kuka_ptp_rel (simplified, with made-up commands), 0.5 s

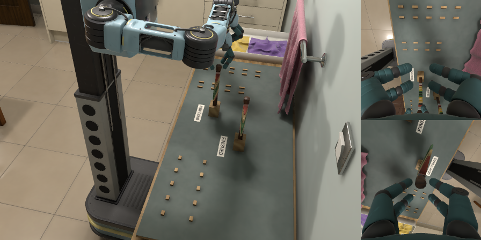R joints 85 1 -92 95 84 -88 -111, 355 91 245, 0 0 -100, -91 -42 0, 31, tips 18 -24 131, 19 24 131, -19 24 131, -19 -24 131. L joints 68 75 -74 133 -98 90 61, 353 253 248, 0 0 -100, 100 6 0, 26, tips 19 21 109, 19 -21 109, -19 -21 109, -19 21 109. Torso joints 796. Base. Camera 527 -1064 976, -20 73 -66, 96 27 2

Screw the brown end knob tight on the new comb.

R: PTP_REL {A1 -0.05, A2 0.41, A3 -0.09, A4 0.80, A5 -0.16, A6 0.05, A7 -11.30}
R: GRIP(3.6)
R: SET_thumb({thumb_x 0.0, thumb_y 9.8, thumb_z -1.6})
R: SET_index({index_x 0.0, index_y -11.8, index_z -1.5})
R: SET_middle({middle_x 0.0, middle_y -10.7, middle_z -1.8})
R: SET_ring({ring_x 0.0, ring_y 11.8, ring_z -1.6})
L: GRIP(26.8)
